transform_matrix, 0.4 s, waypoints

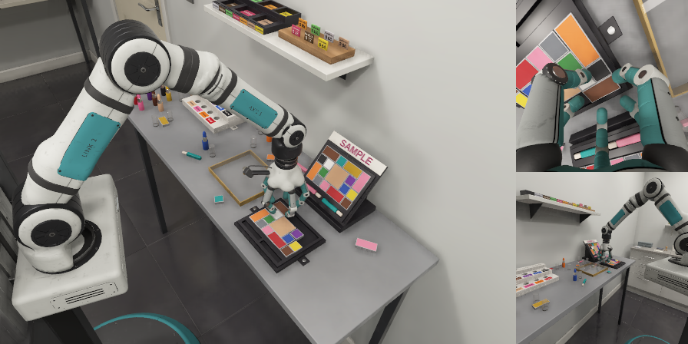R 599 68 36, -1 -3 -100, 95 31 -2, 56, tips 0 -37 147, 34 -11 147, 22 29 146, -21 29 147, -34 -11 146. Base. Camera 278 -606 826, 25 70 -67, 94 -34 0
matrix: -0.305 0.952 -0.010 0.599 0.952 0.305 -0.030 0.068 -0.025 -0.019 -1.000 0.036; gripper: 0.056; thumb: 0.000 -0.037 0.147; index: 0.034 -0.011 0.147; middle: 0.022 0.029 0.146; ring: -0.021 0.029 0.147; little: -0.034 -0.011 0.146
base: 0.000 0.000 0.000

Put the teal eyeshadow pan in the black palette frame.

matrix: -0.531 0.847 -0.011 0.581 0.847 0.531 -0.031 0.078 -0.020 -0.026 -0.999 0.067; gripper: 0.047; thumb: 0.000 -0.033 0.146; index: 0.030 -0.010 0.145; middle: 0.020 0.027 0.146; ring: -0.018 0.025 0.146; little: -0.032 -0.010 0.146
